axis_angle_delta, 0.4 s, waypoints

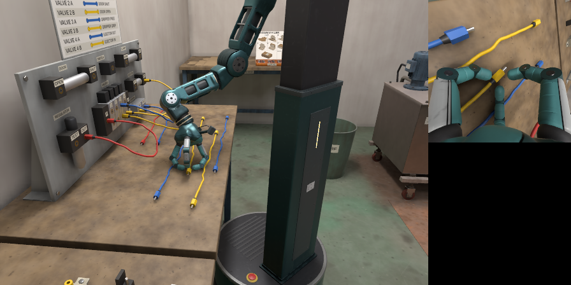R 21 414 812, -52 42 -75, 25 91 33, 31, tips 0 -24 136, 21 12 136, -21 12 136. Base. Camera -690 864 1290, 71 -56 -42, -62 -78 -2

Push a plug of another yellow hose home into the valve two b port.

position: -0.1 0.3 -0.4; rotation: 0.70 0.59 -0.40 0.1; gripper: 3.2; thumb: 0.0 0.0 0.0; index: 0.0 0.0 0.0; middle: 0.0 0.0 0.0
